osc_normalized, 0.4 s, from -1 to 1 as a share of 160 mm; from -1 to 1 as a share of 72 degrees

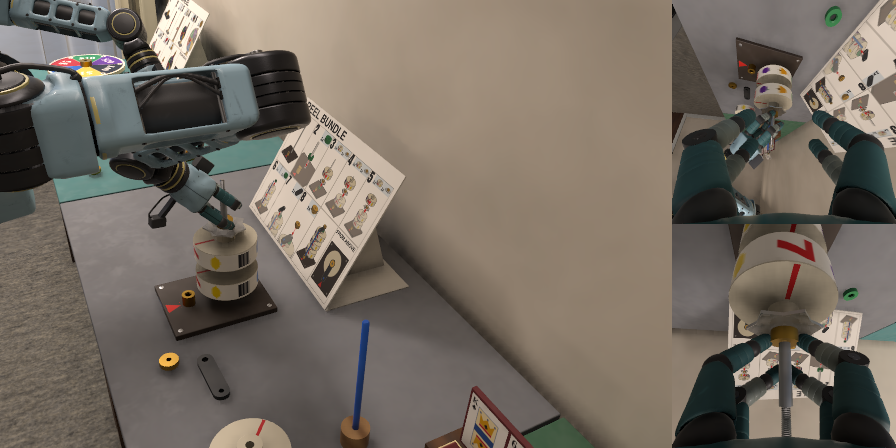R 441 -40 195, 70 -4 -72, 6 100 1, 23, tips 19 -19 131, 19 20 130, -19 6 127, -19 -6 127. L 456 149 276, 3 -68 -73, 100 4 0, 58, tips 18 37 131, 19 -37 131, -19 -37 131, -19 37 131. Base. Camera -70 -842 768, 59 61 -53, 74 -67 5

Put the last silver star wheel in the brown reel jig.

[0.007, 0.000, -0.041, 0.000, 0.000, 0.000, 0.85, 0.000, 0.000, 0.000, 0.000, 0.000, 0.000, 0.000, -0.006, -0.006, 0.000, 0.000, 0.000, 0.000, 0.000, 0.000, 0.000, 0.000, 0.000, -0.04, 0.000, 0.000, 0.000, 0.000, 0.000, 0.000, 0.000, 0.000, 0.000, 0.000, 0.000, 0.000, 0.000, 0.000, 0.000]
